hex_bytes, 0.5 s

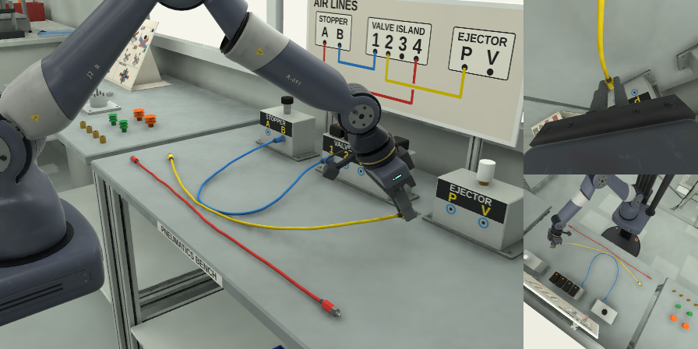R 255 422 832, 48 87 10, -20 0 98, 14. Base. Camera 505, 0 39 92, 100 1 0

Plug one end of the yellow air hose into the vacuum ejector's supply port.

58792DA965DE80E419FFF800800800
